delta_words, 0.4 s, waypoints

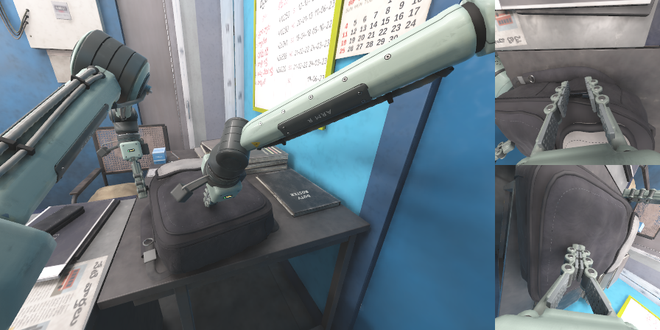R -95 259 402, -32 76 57, -37 -65 66, 0. L -349 313 542, 14 97 -21, -47 25 85, 33. Camera 1163, 0 38 93, 100 0 0

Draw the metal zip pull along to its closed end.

R down 8 near 1 tipnear 1 tipright 1 L left 1 down 2 away 3 tipaway 0 close 33
